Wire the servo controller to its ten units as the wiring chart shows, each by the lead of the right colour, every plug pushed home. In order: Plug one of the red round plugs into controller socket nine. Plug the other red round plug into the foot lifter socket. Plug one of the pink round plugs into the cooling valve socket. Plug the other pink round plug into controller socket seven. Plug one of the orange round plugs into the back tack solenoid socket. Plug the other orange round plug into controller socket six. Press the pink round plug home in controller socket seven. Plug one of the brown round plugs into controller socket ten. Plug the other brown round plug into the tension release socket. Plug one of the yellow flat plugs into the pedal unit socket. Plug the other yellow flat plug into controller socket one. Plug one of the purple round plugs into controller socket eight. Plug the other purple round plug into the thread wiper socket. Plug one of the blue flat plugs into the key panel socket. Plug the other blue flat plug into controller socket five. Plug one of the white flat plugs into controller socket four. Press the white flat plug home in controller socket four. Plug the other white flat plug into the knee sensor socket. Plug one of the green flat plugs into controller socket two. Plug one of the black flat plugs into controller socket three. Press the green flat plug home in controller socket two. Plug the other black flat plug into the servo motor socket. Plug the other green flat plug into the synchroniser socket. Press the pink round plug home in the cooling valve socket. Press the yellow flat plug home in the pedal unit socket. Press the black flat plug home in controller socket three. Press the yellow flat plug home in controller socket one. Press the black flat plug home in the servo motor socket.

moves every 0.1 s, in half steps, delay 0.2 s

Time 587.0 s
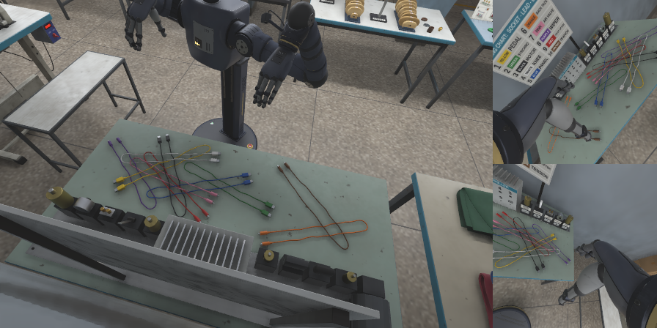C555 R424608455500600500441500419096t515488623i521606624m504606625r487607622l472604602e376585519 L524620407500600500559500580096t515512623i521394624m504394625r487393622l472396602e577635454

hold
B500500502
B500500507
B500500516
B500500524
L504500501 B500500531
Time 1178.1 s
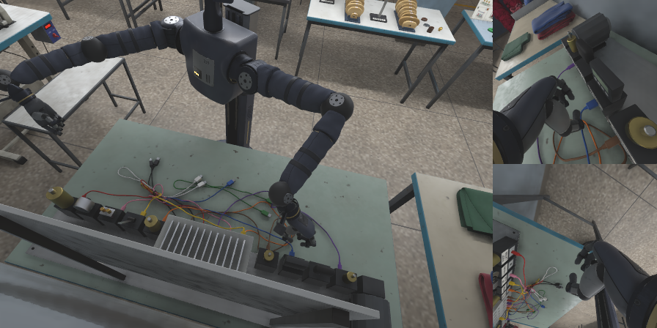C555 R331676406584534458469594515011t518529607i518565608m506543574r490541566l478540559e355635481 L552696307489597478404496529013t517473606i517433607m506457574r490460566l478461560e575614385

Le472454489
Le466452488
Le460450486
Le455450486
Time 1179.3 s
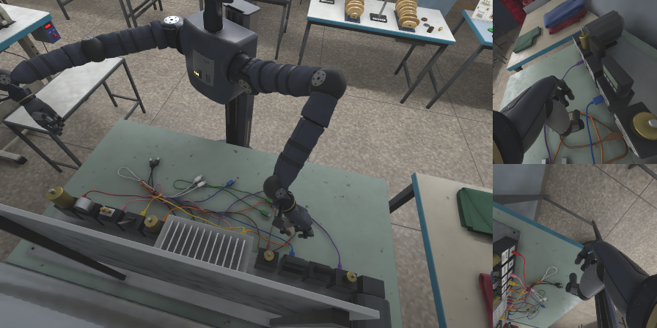C555 R331676406584534458469594515011t518529607i518565608m506543574r490541566l478540559e355635481 L550692316494597476401497514013t517473606i517433607m506457574r490460566l478461560e558592382

L478480552500466497500
L476484547501466499500
L474488542501466499500
L474488539500466500500
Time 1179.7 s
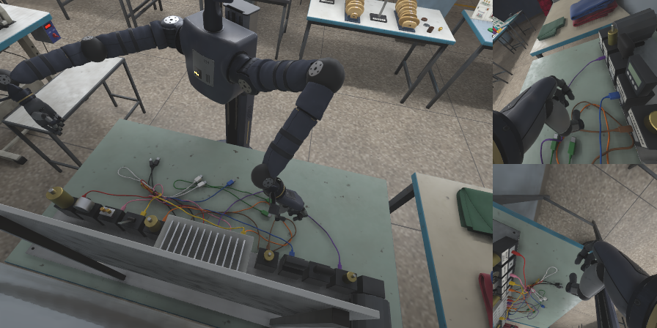C555 R331676406584534458469594515011t518529607i518565608m506543574r490541566l478540559e355635481 L546687327502597474401499489013t517473606i517433607m506457574r490460566l478461560e555588382

L473490538500466500500
L472494537500468500500
L470498532501468499500
L469500531503466500500
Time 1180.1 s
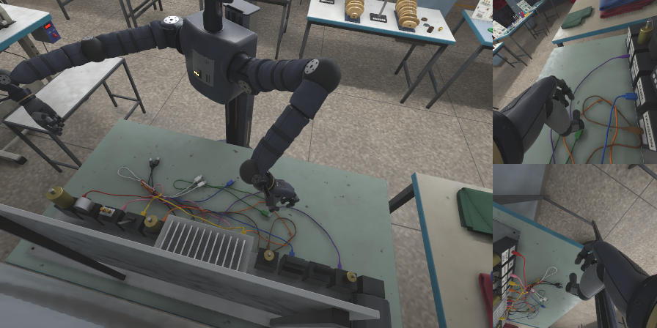C555 R331676406584534458469594515011t518529607i518565608m506543574r490541566l478540559e355635481 L540685336509596475406499465013t517473606i517433607m506457574r490460566l478461560e552587381

L470500530501466501500
L470500530499466501500
L472500528500468500500
L472500528501468501500
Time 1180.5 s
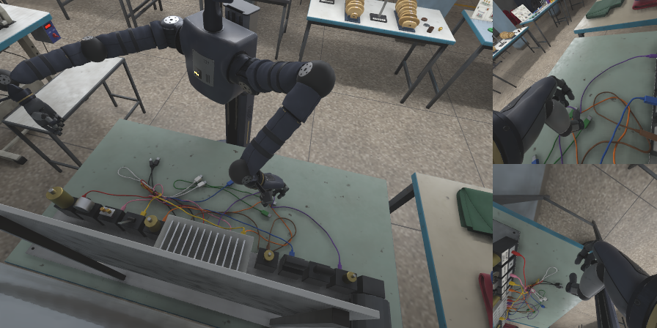C555 R331676406584534458469594515011t518529607i518565608m506543574r490541566l478540559e355635481 L534685342515597479418500443013t517473606i517433607m506457574r490460566l478461560e548588378

L473500530501466501500
L473502530500466500500
L472502528500466500500
L472504528501466501500
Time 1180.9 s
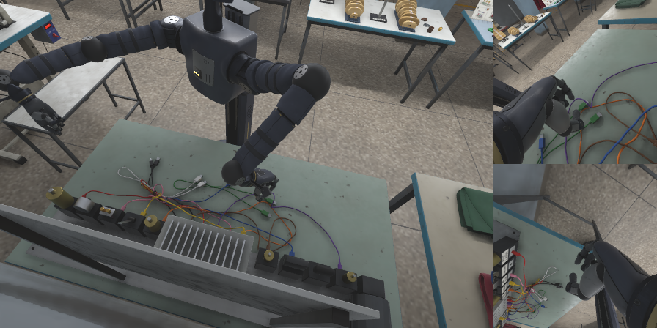C555 R331676406584534458469594515011t518529607i518565608m506543574r490541566l478540559e355635481 L528685349519597483435500424013t517473606i517433607m506457574r490460566l478461560e545589376

L470504527501468501500
L469506525500468500500
L469506522500466500500
L470506521499466501500
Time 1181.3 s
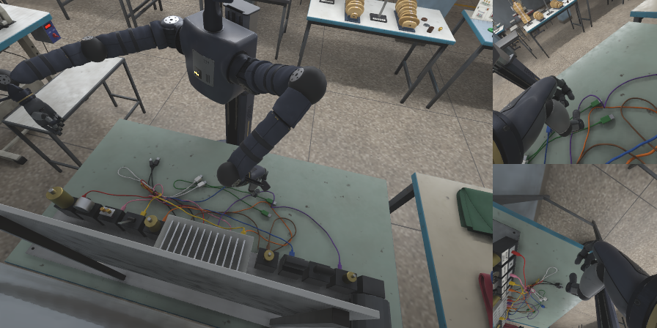C555 R331676406584534458469594515011t518529607i518565608m506543574r490541566l478540559e355635481 L521686355523597488455500411013t517473606i517433607m506457574r490460566l478461560e543590374

L472506522499468501500
L472510522501468501500
L470512521501466501500
L470512521500466500500
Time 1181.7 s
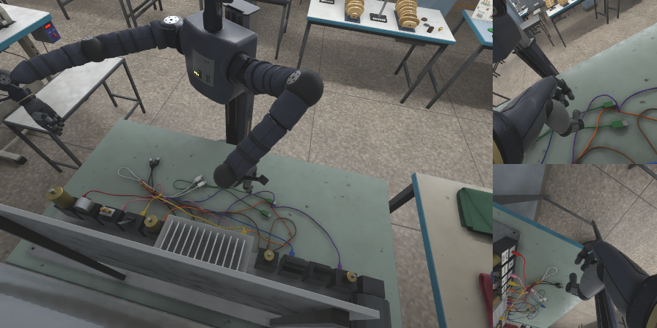C555 R331676406584534458469594515011t518529607i518565608m506543574r490541566l478540559e355635481 L515687360525597494479499402013t517473606i517433607m506457574r490460566l478461560e542591373

L470514521500466500500
L470516518500466503500
L472516517500468503500
L474516517500468500500
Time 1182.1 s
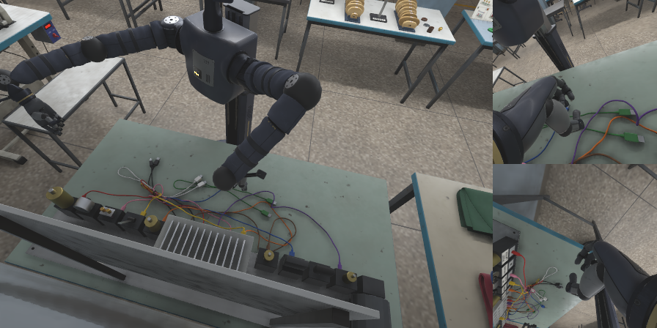C555 R331676406584534458469594515011t518529607i518565608m506543574r490541566l478540559e355635481 L509690364526596501504499400013t517473606i517433607m506457574r490460566l478461560e541593372

L474518517500466500500
L474518517501466501500
L474520517501466501500
L474522514500466500500
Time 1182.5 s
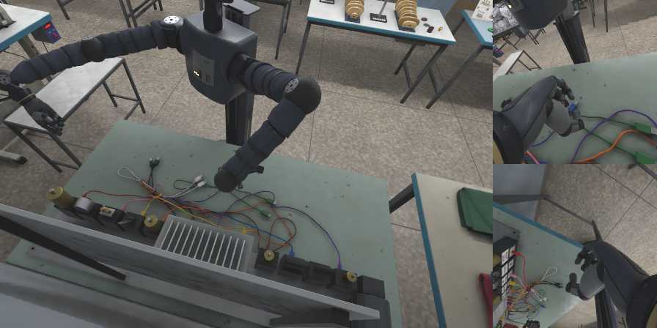C555 R331676406584534458469594515011t518529607i518565608m506543574r490541566l478540559e355635481 L503694368525597507528499404013t517473606i517433607m506457574r490460566l478461560e542596371

L476524515499468501500
L477526517499468501500
L482532515500470500500
L487540510500474500500
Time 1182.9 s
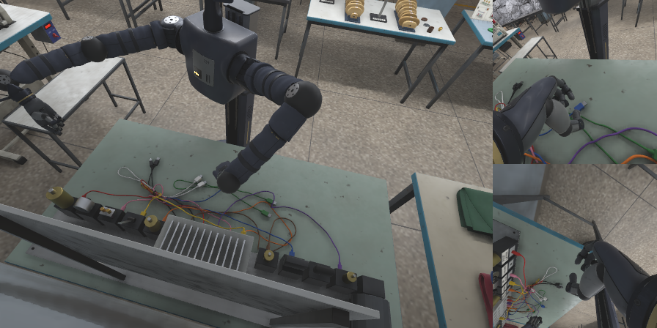C555 R331676406584534458469594515011t518529607i518565608m506543574r490541566l478540559e355635481 L497699372522597513551499414013t517473606i517433607m506457574r490460566l478461560e543598370

L493542504499480501500
L497536500499486501500
L500524500
L500512500500498500500
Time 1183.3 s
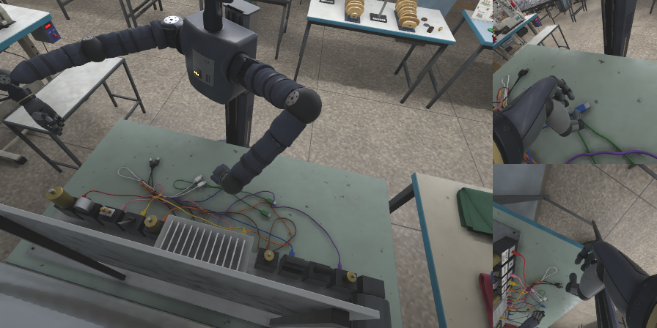C555 R331676406584534458469594515011t518529607i518565608m506543574r490541566l478540559e355635481 L495707374520597516565499424013t517473606i517433607m506457574r490460566l478461560e543603368

L500502500
hold
hold
L501502501
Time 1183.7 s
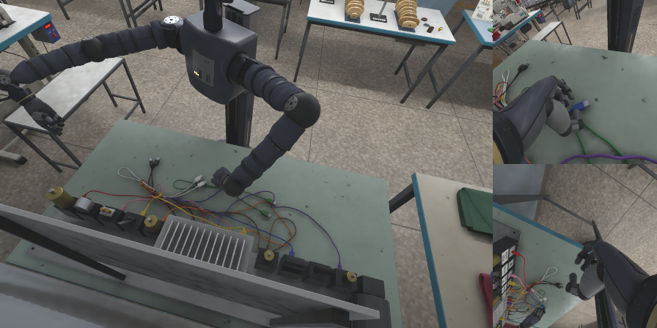C555 R331676406584534458469594515011t518529607i518565608m506543574r490541566l478540559e355635481 L494710373520597517567499426013t517473606i517433607m506457574r490460566l478461560e543604368

hold
L500504500501500501500
L500506500
L501506501
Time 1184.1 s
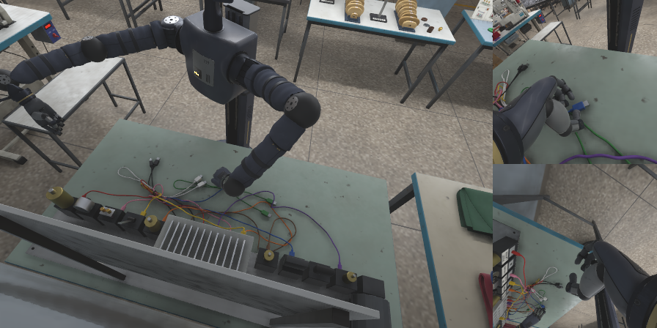C555 R331676406584534458469594515011t518529607i518565608m506543574r490541566l478540559e355635481 L495710374520597517567500425013t517473606i517433607m506457574r490460566l478461560e543604367

L499506501
L499504501
L500504500499502501500
L500504500
